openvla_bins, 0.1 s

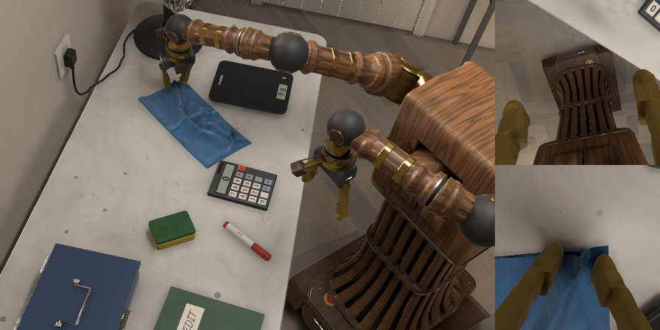R -199 -234 1731, -15 50 85, 93 -22 29, 30. L 165 63 1330, -9 63 77, -56 -67 48, 100. Camera 1965, 10 -63 -77

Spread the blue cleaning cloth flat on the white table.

132 128 119 128 118 113 76 128 128 128 128 128 128 255
